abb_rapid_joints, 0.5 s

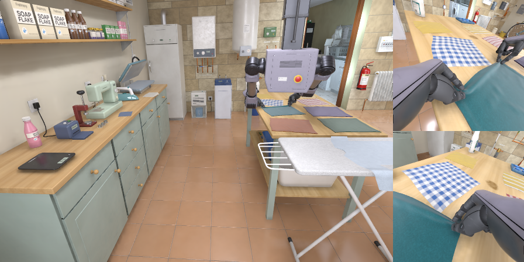R joints 45 -4 49 22 -70 -12, 672 -134 835, -22 28 -93, 94 32 -12, 0, tips 15 36 125, 21 52 126, 5 43 74, -11 40 66, -27 38 60. L joints 24 -1 79 39 -74 12, 591 110 833, -20 -69 -70, -98 11 17, 0, tips 15 -37 125, 21 -54 127, 5 -44 74, -11 -40 66, -27 -37 59. Torso joints 454. Base. Camera -1530 188 1459, 88 26 -39, 26 -96 -4
T_ROB_R: MoveAbsJ [45.5,-4.3,48.9,22.3,-69.9,-12.0], vmax, fine, tool0;
T_ROB_R: g_MoveTo 0.0;
T_ROB_R: Set_thumb [15.3,35.6,125.4];
T_ROB_R: Set_index [20.8,52.3,126.1];
T_ROB_R: Set_middle [5.0,43.5,74.2];
T_ROB_R: Set_ring [-11.3,40.0,66.5];
T_ROB_R: Set_little [-27.0,37.6,59.9];
T_ROB_L: MoveAbsJ [24.3,-0.7,78.8,38.9,-74.3,12.2], vmax, fine, tool0;
T_ROB_L: g_MoveTo 0.0;
T_ROB_L: Set_thumb [15.3,-37.3,125.3];
T_ROB_L: Set_index [21.0,-54.5,126.8];
T_ROB_L: Set_middle [5.0,-43.5,74.5];
T_ROB_L: Set_ring [-11.3,-40.2,66.1];
T_ROB_L: Set_little [-27.0,-37.2,59.4];
Set_torso [454.0];
Set_base [0.0,0.0,0.0];

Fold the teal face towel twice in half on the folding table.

T_ROB_R: MoveAbsJ [38.2,-3.7,68.1,22.8,-77.9,-9.4], vmax, fine, tool0;
T_ROB_R: g_MoveTo 0.5;
T_ROB_R: Set_thumb [16.2,54.2,119.3];
T_ROB_R: Set_index [18.9,35.4,119.1];
T_ROB_R: Set_middle [5.0,43.6,68.7];
T_ROB_R: Set_ring [-11.3,40.0,61.1];
T_ROB_R: Set_little [-27.1,37.6,55.7];
T_ROB_L: MoveAbsJ [24.5,-0.5,85.6,42.1,-83.2,7.8], vmax, fine, tool0;
T_ROB_L: Set_thumb [16.9,-51.5,120.2];
T_ROB_L: Set_index [20.0,-38.2,120.7];
T_ROB_L: Set_middle [5.0,-43.6,70.3];
T_ROB_L: Set_ring [-11.3,-40.2,63.1];
T_ROB_L: Set_little [-27.0,-37.2,56.0];
Set_base [0.0,0.1,0.0];
